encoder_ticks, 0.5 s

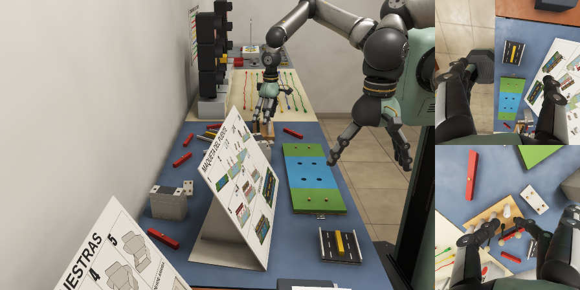R joints 126 55 -133 121 -69 11 94, 447 -311 105, 0 0 -100, 56 83 0, 26, tips 0 -22 145, 23 98 133, 0 21 147, -23 98 133. L joints 8 131 3 131 -69 37 -48, 349 399 266, 0 0 -100, 100 -8 0, 126, tips 0 76 145, 23 -74 147, 0 -74 147, -23 -74 147. Torso joints 629. Base. Camera 676 1082 636, -1 -90 -43, -100 2 -3
3487,2674,531,3423,1259,2172,3118,26,0,-22,145,23,98,133,0,21,147,-23,98,133,2137,3535,2087,3541,1267,2470,1503,126,0,76,145,23,-74,147,0,-74,147,-23,-74,147,629,0,0,2048

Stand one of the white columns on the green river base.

3406,2686,560,3410,1273,2120,3156,27,0,-22,145,23,103,130,0,22,147,-23,103,130,2137,3534,2087,3542,1268,2468,1504,126,0,76,145,23,-74,147,0,-74,147,-23,-74,147,630,0,0,2048
